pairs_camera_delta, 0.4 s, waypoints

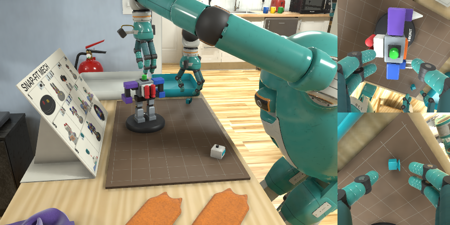R 86 -97 1208, -1 91 40, 86 21 -46, 44, tips 0 -31 146, 12 30 146, -12 30 146. L -81 -154 960, 2 92 40, -46 -35 82, 51, tips 0 35 145, 12 -33 146, -12 -33 147. Base. Camera 1302, 1 -91 -41

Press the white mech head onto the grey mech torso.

R: position x=+0 y=+0 z=+0 grip=+1 thumb thumb_x=+0 thumb_y=+0 thumb_z=+0 index index_x=+0 index_y=+0 index_z=+0 middle middle_x=+0 middle_y=+0 middle_z=+0 | L: position x=+26 y=+1 z=-25 rotation rx=+0.4 ry=+1.4 rz=+0.6 grip=+1 thumb thumb_x=+0 thumb_y=+1 thumb_z=+0 index index_x=+0 index_y=+0 index_z=+0 middle middle_x=+0 middle_y=-1 middle_z=+0
